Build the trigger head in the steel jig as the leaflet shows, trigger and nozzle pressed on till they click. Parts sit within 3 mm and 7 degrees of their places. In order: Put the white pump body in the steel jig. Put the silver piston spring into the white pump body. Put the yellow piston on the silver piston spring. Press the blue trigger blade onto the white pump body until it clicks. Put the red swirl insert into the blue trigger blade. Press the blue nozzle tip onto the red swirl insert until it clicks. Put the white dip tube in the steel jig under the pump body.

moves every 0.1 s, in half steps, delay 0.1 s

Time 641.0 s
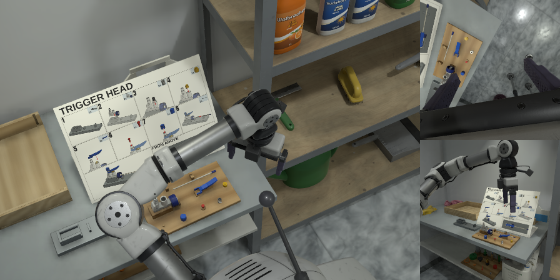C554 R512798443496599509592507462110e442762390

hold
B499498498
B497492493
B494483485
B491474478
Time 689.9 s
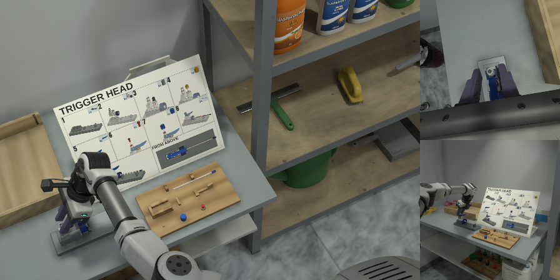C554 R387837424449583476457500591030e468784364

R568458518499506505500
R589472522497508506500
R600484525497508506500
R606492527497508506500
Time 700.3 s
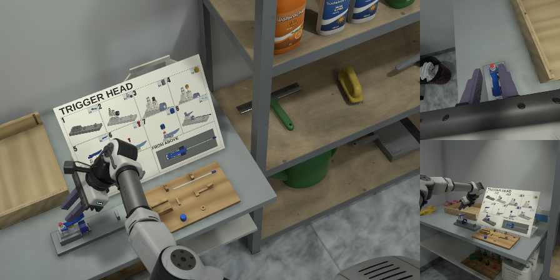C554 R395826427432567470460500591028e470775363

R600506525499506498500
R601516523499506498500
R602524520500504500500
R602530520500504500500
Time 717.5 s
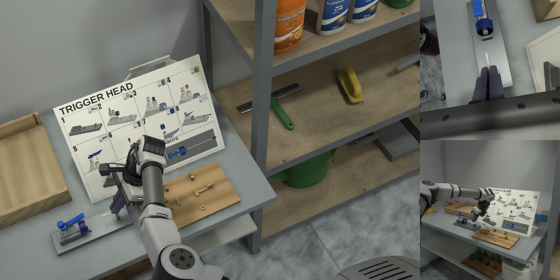C554 R417845438449583475457500590002e469781366

R469512490
R484508496
hold
hold
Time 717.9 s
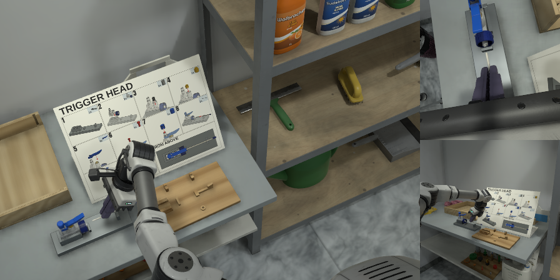C554 R412847436449582476457500590002e469783366

hold
R499502498
R496504498500502500500
R494506497
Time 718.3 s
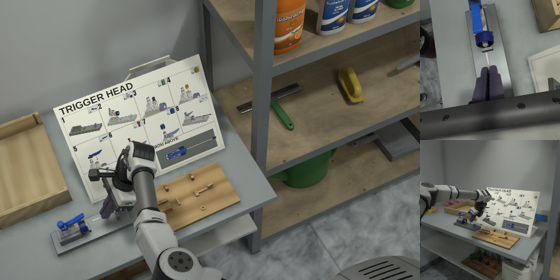C554 R412847436449582476457500590002e469783366

R491508496
R491506496
R491506496
R491502496
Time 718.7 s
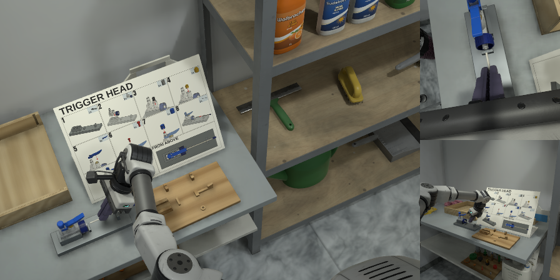C554 R410848435449582476458500591002e468784365

R490502494
R490500494
R490500494
R488500495
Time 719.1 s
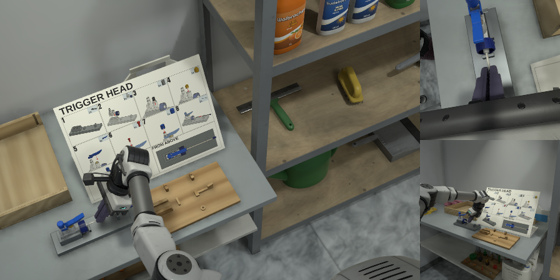C554 R408848434449582476458500591002e468784365

R488500495
R491500496
R491500496
R490500494
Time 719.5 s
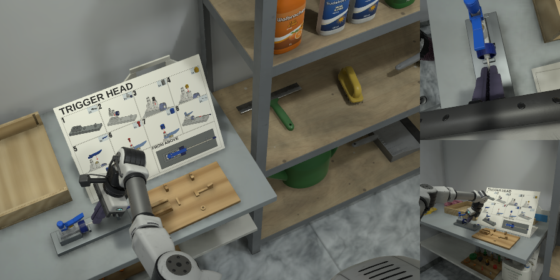C554 R406848433449583476458500591002e468785364

R488500495
R492500498
R497500499
hold
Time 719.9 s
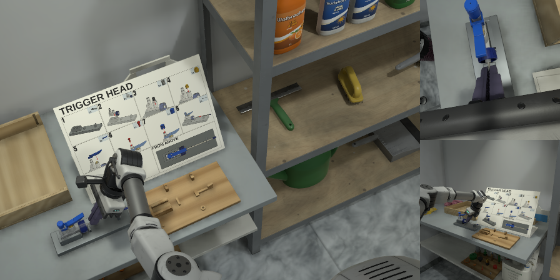C554 R404849433449583476458500591002e468785364

hold
hold
R497500499501500502514
R497500499501500502512
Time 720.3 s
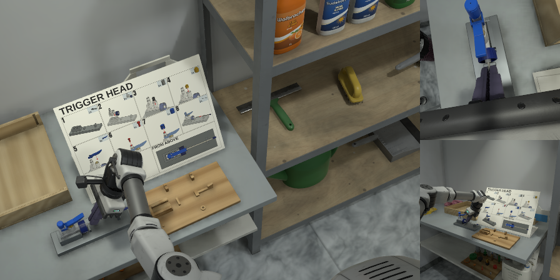C554 R404849432449583476458500591002e468785364

hold
hold
hold
hold
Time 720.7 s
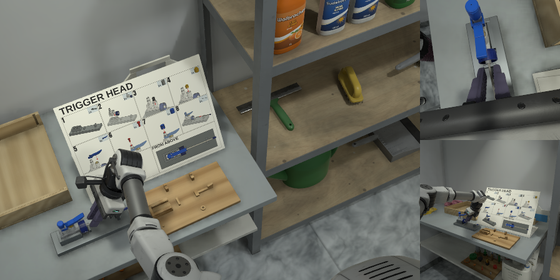C554 R404849432449582476458500591014e467785364

R501486502
R501464502
R505440501500500500530
R511422503
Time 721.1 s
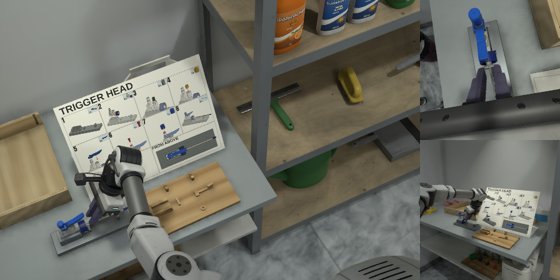C554 R404845433448582476458500591014e468783364

R518416508
R520422511
R521438509
R518452508
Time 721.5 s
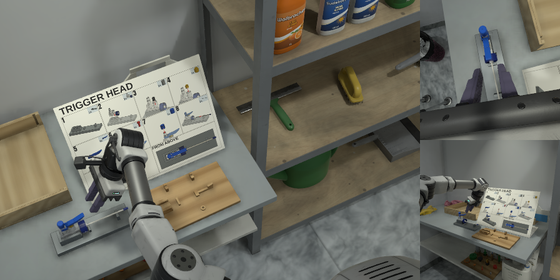C554 R407827434448582476458500591034e470775364

R512472505
R505488504
R500498500
hold
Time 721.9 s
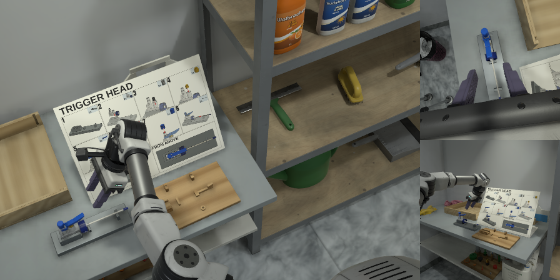C554 R410822435449582476458500591044e471772364

hold
hold
hold
hold
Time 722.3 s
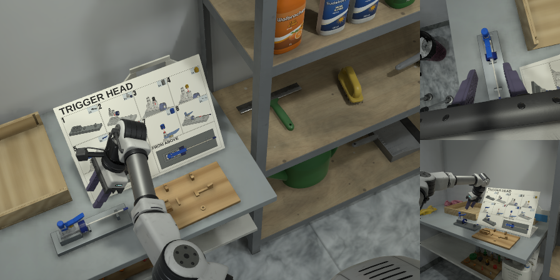C554 R410822435449582476458500591044e471772364

hold
hold
hold
hold
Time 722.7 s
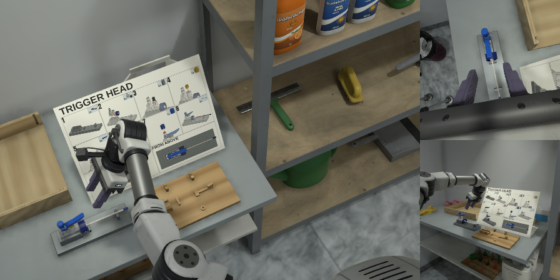C554 R410822435449582476458500591044e471772364

hold
hold
hold
hold
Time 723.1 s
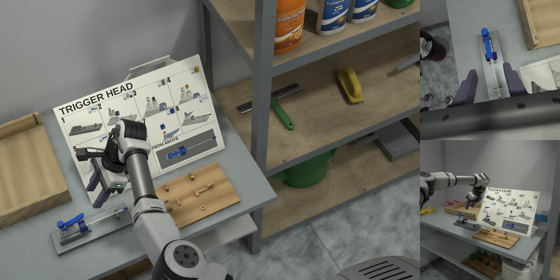C554 R410822435449582476458500591044e471772364

hold
hold
hold
hold
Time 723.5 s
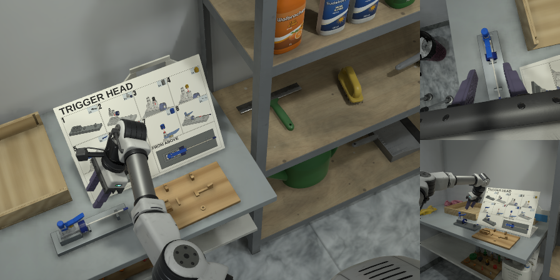C554 R410822435449582476458500591044e471772364

done
